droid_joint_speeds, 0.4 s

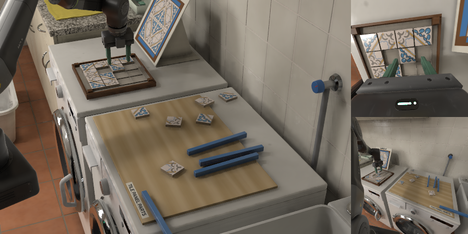R joints -29 61 51 6 63 -48, 684 292 64, 4 13 -99, 96 -28 0, 62. Torso joints 490. Base. Camera -176 -1273 928, 49 69 -54, 81 -59 -1

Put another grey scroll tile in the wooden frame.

[0.27, -0.08, 0.01, -0.09, 0.09, 0.32, 0.44, 0.000, 0.000, 0.000, 0.000]
